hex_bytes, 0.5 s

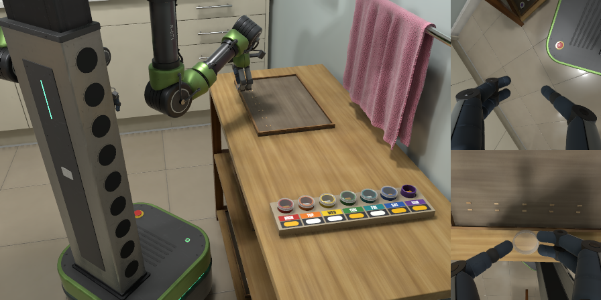R 38 669 1395, 2 100 1, 28 0 -96, 34, tips 0 -27 129, 12 24 130, -12 24 130. L -459 795 1458, 15 94 31, -43 34 -84, 49, tips 0 34 146, 12 -33 147, -12 -33 147. Base. Camera 1482, -1 55 83, 100 3 0

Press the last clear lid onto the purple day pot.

8F6CD77BB81FAAC444BC98008008008008008008008008008008008008008008009B9800800800800800800800800800800800800
